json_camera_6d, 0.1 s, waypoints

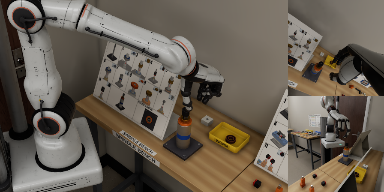R 175 19 1351, 1 78 62, 72 -44 53, 44, tips 21 34 176, 33 99 178, 9 99 178, -14 57 94, -30 55 84. Base. Camera 1078, 1 -80 -60
{"arm": {"position": [0.175, 0.019, 1.351], "rotation": [-0.691, -0.444, 0.571, 0.723, -0.439, 0.533], "gripper": 0.044, "thumb": [0.021, 0.034, 0.176], "index": [0.033, 0.099, 0.178], "middle": [0.009, 0.099, 0.178], "ring": [-0.014, 0.057, 0.094], "little": [-0.030, 0.055, 0.084]}, "base": [0.000, 0.000, 0.000]}

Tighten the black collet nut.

{"arm": {"position": [0.194, 0.026, 1.306], "rotation": [-0.693, -0.443, 0.568, 0.721, -0.435, 0.540], "gripper": 0.044, "thumb": [0.021, 0.034, 0.176], "index": [0.033, 0.100, 0.178], "middle": [0.009, 0.099, 0.178], "ring": [-0.014, 0.057, 0.093], "little": [-0.030, 0.056, 0.084]}, "base": [0.000, 0.000, 0.000]}
